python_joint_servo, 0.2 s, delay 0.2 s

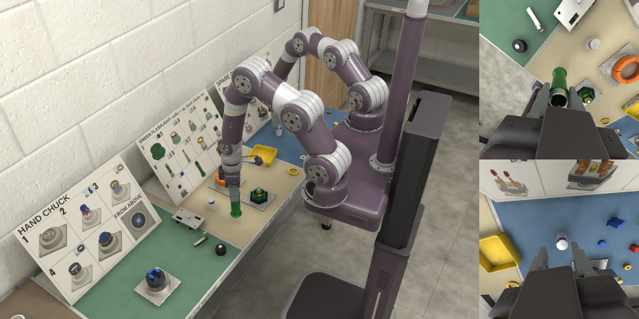R joints 26 57 23 69 0 31 -26, 475 -394 78, -1 0 -100, 0 -100 0, 48. L joints -6 32 23 113 1 12 32, 385 156 152, 0 0 -100, 46 -89 0, 36. Torso joints 815. Base. Camera -197 1077 1221, 39 -66 -64, -88 -48 -5
right.servo_j([0.458, 0.988, 0.408, 1.208, -0.006, 0.545, -0.451])
right.gripper.move(0.048)
left.servo_j([-0.097, 0.559, 0.402, 1.968, 0.015, 0.212, 0.558])
left.gripper.move(0.036)
torso.move(0.815)
base.move(0.000, 0.000, 0.000)

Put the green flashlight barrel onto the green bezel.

left.servo_j([-0.288, 0.510, 0.371, 1.976, 0.009, 0.290, 1.622])
left.gripper.move(0.029)
